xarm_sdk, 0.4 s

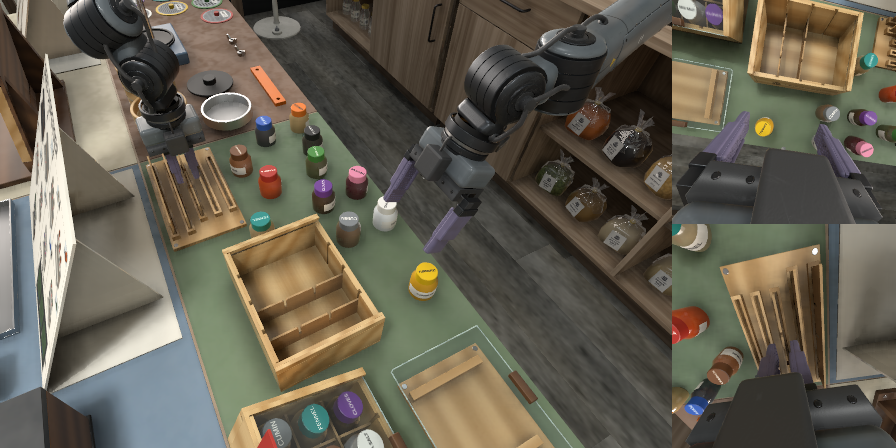R 244 -377 866, 0 0 -100, 71 -71 0, 19. L 303 52 959, 30 -30 -91, -71 -71 0, 94. Base. Camera 711 61 1415, -61 -19 -77, -31 95 1
right.set_servo_cartesian([244.2, -376.7, 865.6, -179.8, 0.1, 45.1])
right.set_gripper_position(171)
left.set_servo_cartesian([302.6, 51.9, 959.2, 179.9, -24.9, -44.9])
left.set_gripper_position(850)
base.move(0.0, 0.0, 0.0)

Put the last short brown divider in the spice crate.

right.set_servo_cartesian([243.9, -376.7, 837.6, -179.9, 0.0, 45.0])
left.set_servo_cartesian([303.0, 52.4, 959.4, 180.0, -24.9, -44.9])
base.move(0.0, -0.1, 0.0)
